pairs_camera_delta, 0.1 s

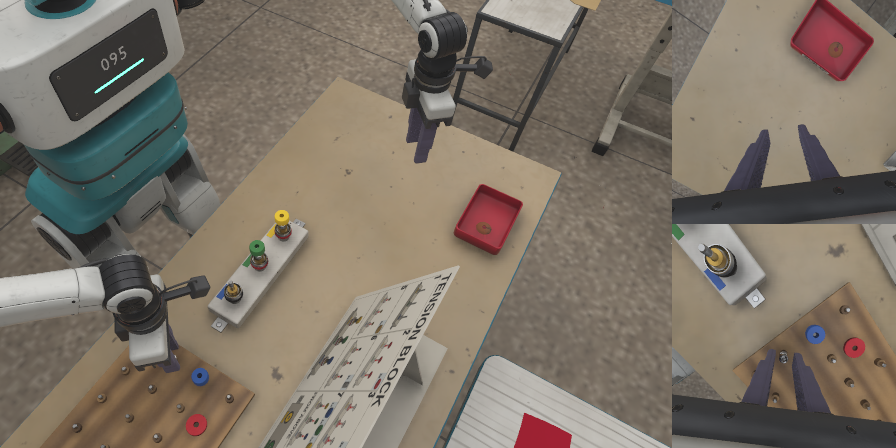R -279 222 902, -3 56 83, 23 81 -54, 26. L 161 -153 1062, -3 56 83, 21 81 -54, 44. Base. Camera 915, 3 -56 -83

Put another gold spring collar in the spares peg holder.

R: position x=+1 y=-12 z=-16 rotation rx=+0.0 ry=+0.0 rz=+0.0 | L: position x=+0 y=+0 z=+0
